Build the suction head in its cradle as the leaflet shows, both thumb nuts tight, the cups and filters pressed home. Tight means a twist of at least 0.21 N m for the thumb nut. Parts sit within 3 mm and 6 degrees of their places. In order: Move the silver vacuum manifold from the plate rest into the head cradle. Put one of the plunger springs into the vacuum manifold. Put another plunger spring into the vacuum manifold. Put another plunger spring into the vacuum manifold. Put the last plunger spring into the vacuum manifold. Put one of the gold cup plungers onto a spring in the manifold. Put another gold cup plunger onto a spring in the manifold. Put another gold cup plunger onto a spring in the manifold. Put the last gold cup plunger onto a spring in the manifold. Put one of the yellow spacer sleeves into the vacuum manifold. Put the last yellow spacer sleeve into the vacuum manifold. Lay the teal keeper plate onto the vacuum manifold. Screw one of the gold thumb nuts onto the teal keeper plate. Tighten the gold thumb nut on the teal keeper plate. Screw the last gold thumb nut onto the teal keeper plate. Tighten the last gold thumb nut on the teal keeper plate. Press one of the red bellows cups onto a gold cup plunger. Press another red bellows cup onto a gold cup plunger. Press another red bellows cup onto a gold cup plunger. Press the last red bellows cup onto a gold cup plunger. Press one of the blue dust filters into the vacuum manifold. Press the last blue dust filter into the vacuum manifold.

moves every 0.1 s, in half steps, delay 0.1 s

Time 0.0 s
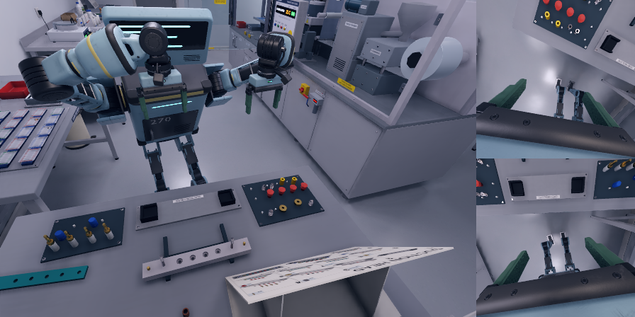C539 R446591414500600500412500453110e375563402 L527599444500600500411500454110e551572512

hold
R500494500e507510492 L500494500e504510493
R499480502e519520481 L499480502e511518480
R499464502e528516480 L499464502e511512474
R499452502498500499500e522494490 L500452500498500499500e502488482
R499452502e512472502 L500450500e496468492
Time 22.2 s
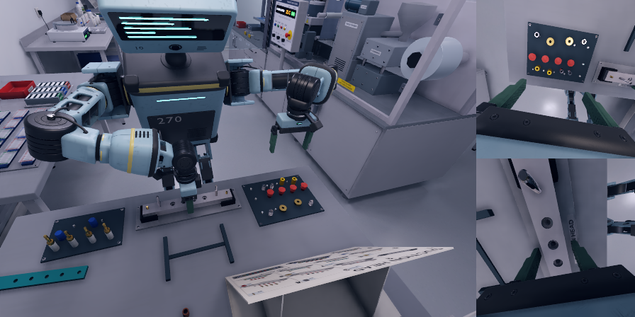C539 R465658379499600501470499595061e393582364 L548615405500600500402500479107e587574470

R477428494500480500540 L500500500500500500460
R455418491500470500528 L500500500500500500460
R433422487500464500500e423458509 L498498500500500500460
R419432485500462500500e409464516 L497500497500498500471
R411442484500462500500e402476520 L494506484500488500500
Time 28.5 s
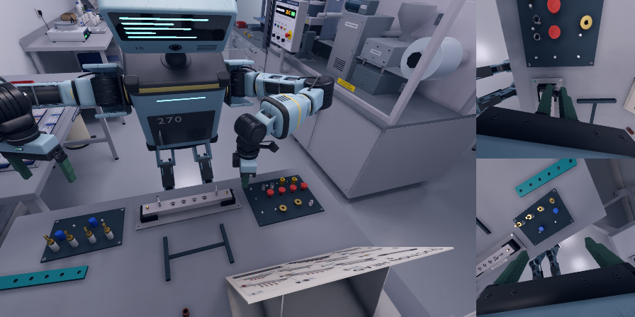C539 R379614361500600500400500505110e316580401 L509638386500600500504500400014e570574433

L407476491
L405498492
L411520492e434498450
L432544493
L455560497
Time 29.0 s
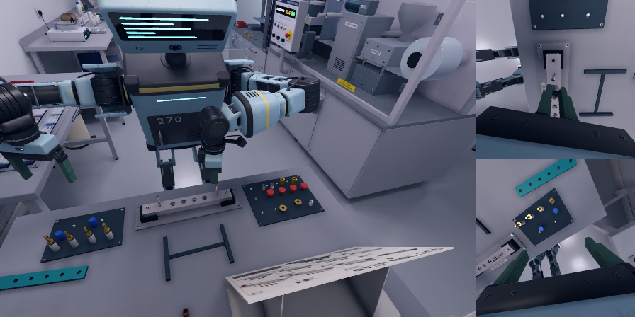C539 R379614361500600500400500505110e317580401 L484634383500600500504500400014e553571418

L478558498
L492542500
R500500500 L498522500
hold
hold
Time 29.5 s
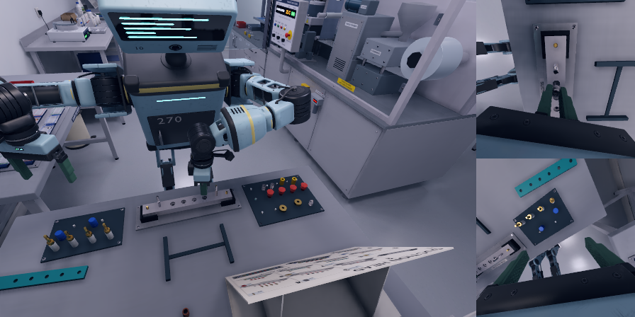C539 R379614361500600500400500505110e317580401 L478647383500600500504500400014e547577413

hold
hold
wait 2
L500516500
L502530500
L502532500
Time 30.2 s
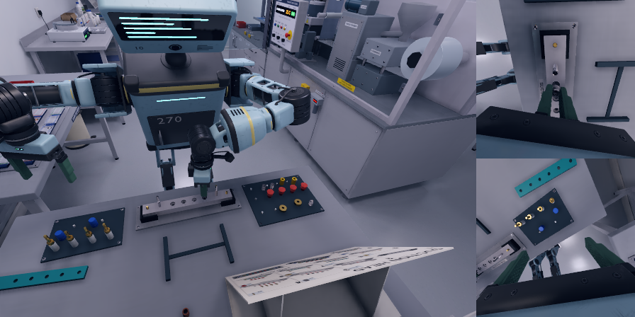C539 R379614361500600500400500505110e316580401 L478649383500600500504500400014e547578413

L500522498
L500512500
hold
hold
L500500500500500500514
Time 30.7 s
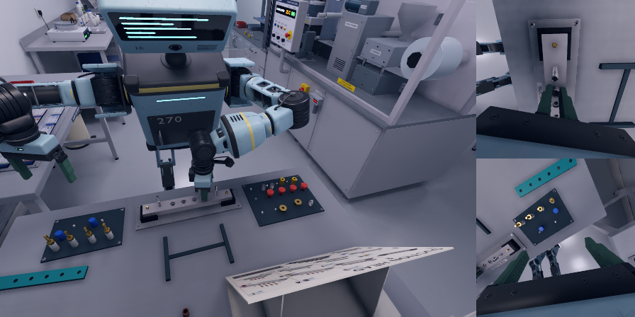C539 R379614361500600500400500505110e316580401 L478653382500600500504500400014e547581412

hold
hold
hold
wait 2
L500476500
L500450500
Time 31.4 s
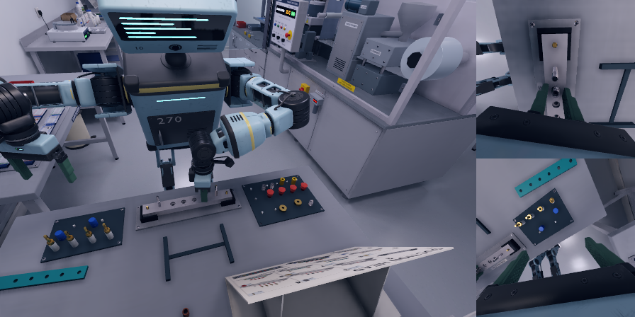C539 R379614361500600500400500505110e316580401 L478653382500600500504500400028e547581412

L500434500
L504432501e502460509
L523448508e522466520
L547468518e542484529
L576486526e562494547
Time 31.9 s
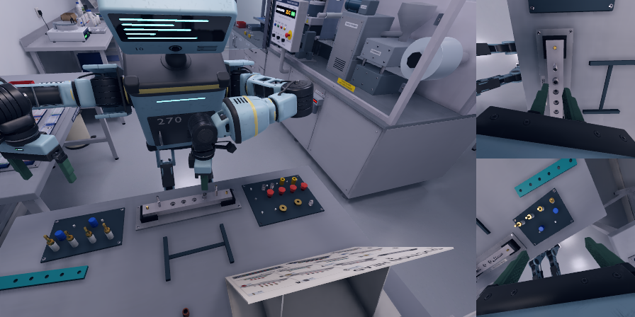C539 R378615361500600500400500505110e317580401 L480638383500600500504500400028e550572415

L597500533e579500563
L604508537
L604512537
L602518536
L602522536
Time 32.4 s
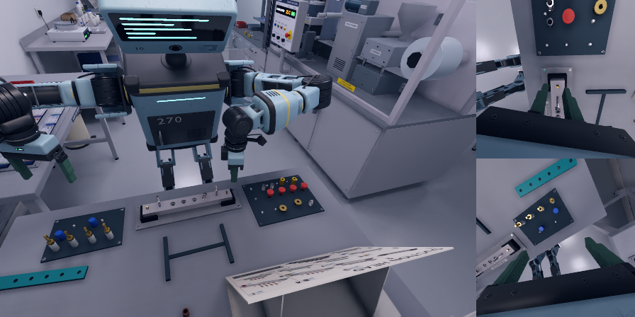C539 R379614361500600500400500505110e316580401 L505637392500600499504499400028e570574434

L602526536e557518591
L600530536
L593536532
L583542530
L557542521
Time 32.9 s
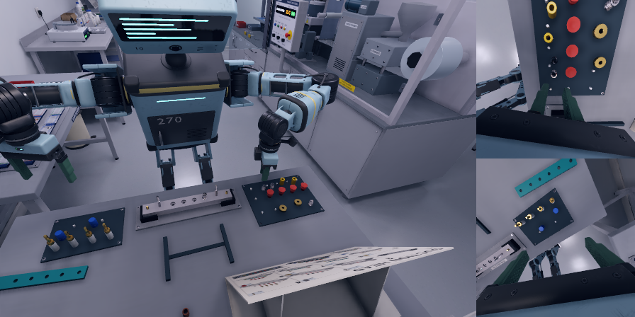C539 R379614361500600500400500505110e316580401 L533645402500600500504500400028e585581458

L531536510
L512520503
L504506501
hold
hold
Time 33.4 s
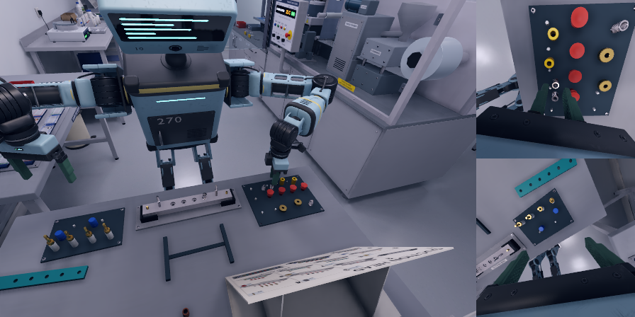C539 R379614361500600500400500505110e316580401 L541652405500600500504500400028e587585466

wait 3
L500518500
L500536500
L500540500
L502532500e499504496
L500518500
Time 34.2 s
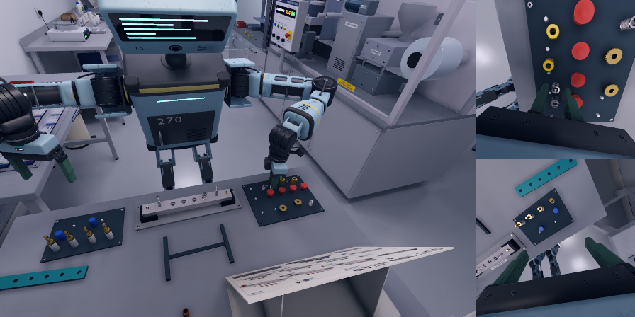C539 R379614361500600500400500505110e317580401 L541658405500600500504500400028e587587465

L500504500
hold
hold
L500500500500500500472
hold
hold
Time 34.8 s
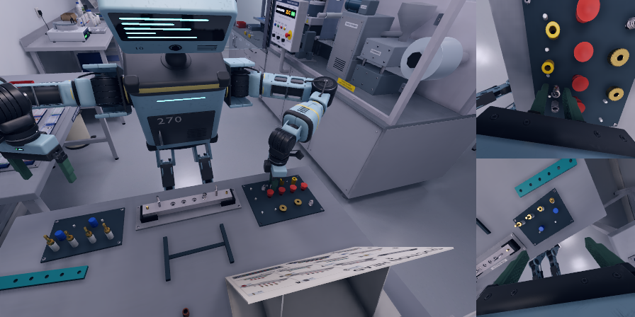C539 R379614361500600500400500505110e316580401 L541661405500600500504500400027e587587464

hold
hold
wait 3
L500480500
L496456499
L477442492
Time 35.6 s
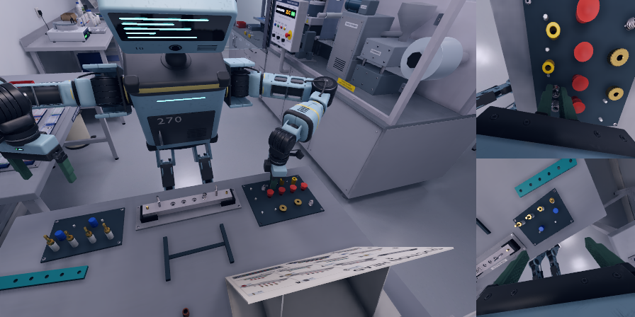C539 R379614361500600500400500505110e316580401 L541659405500600500504500400014e587587465

L454438484
L434440475
L421448471e469462426
L415456470
L413460469
